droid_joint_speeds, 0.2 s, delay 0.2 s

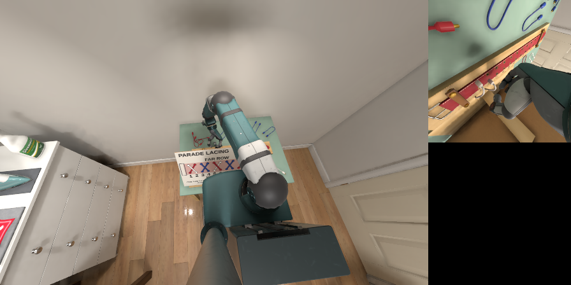R joints -16 81 71 79 86, 403 134 79, -79 40 -47, -20 -89 -42, 8, tips 17 30 106, 18 64 107, 6 43 74. Torso joints 833. Base. Head -6 63. Camera 3 167 965, 45 -4 -89, -10 -100 0

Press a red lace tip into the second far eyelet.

[-0.06, -0.36, 0.55, -1.13, -1.03, 0.91, 0.000, 0.000, 0.000, 0.000, 0.000, 0.000, 0.000, 0.000, 0.000, 0.000, 0.000, 0.000, 0.00, 0.00, 0.00]
